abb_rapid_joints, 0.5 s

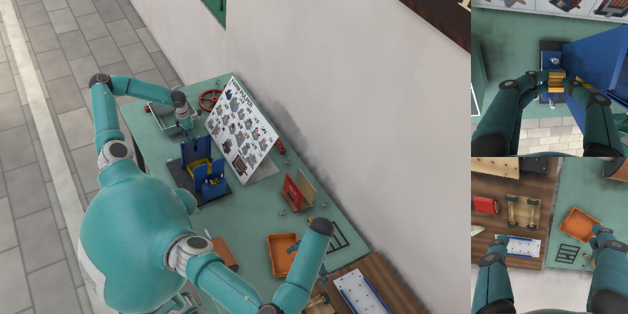R joints 78 114 -57 116 112 -90 -65, 341 -438 283, 1 0 -100, 0 100 0, 126, tips 0 -75 146, 12 74 147, -12 74 147. L joints 87 94 -87 114 -82 59 -65, 434 349 135, 14 -15 -98, -21 -97 11, 17, tips 0 28 147, 12 -7 144, -12 -7 144. Torso joints 467. Base. Camera -267 -737 1581, 42 47 -77, 77 -63 4
T_ROB_R: MoveAbsJ [77.9,113.5,-57.0,116.0,111.6,-89.7,-64.5], vmax, fine, tool0;
T_ROB_R: g_MoveTo 126.1;
T_ROB_R: Set_thumb [0.0,-74.9,145.6];
T_ROB_R: Set_index [11.5,73.7,146.7];
T_ROB_R: Set_middle [-11.5,73.7,146.7];
T_ROB_L: MoveAbsJ [87.0,94.2,-86.6,113.9,-82.1,59.2,-65.0], vmax, fine, tool0;
T_ROB_L: g_MoveTo 17.4;
T_ROB_L: Set_thumb [0.0,28.0,147.4];
T_ROB_L: Set_index [11.5,-6.5,143.7];
T_ROB_L: Set_middle [-11.5,-6.6,143.6];
Set_torso [467.2];
Set_base [0.0,0.0,0.0];

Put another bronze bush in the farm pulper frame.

T_ROB_R: MoveAbsJ [77.9,113.7,-57.0,116.1,111.7,-89.6,-64.6], vmax, fine, tool0;
T_ROB_R: Set_index [11.5,73.6,146.8];
T_ROB_R: Set_middle [-11.5,73.6,146.8];
T_ROB_L: MoveAbsJ [85.7,95.2,-86.9,115.0,-82.8,57.2,-65.0], vmax, fine, tool0;
T_ROB_L: g_MoveTo 2.9;
T_ROB_L: Set_thumb [0.0,-2.6,135.3];
T_ROB_L: Set_index [11.5,11.0,134.0];
T_ROB_L: Set_middle [-11.5,12.0,133.2];
